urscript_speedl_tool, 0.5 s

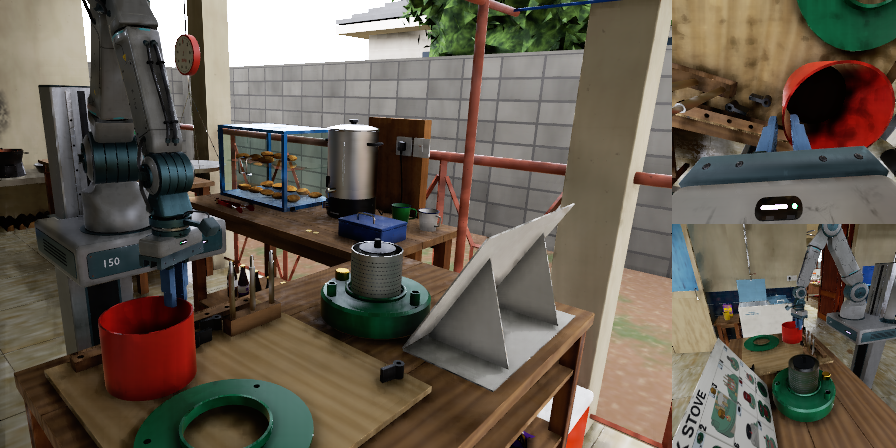R -280 351 783, 0 100 0, -37 0 -93, 18. Camera 1279, 1 26 97, 100 -2 0

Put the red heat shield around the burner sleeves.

speedl(in_tool([0.000, -0.001, 0.001, 0.00, 0.00, 0.00]), a=5)
rq_move(255)
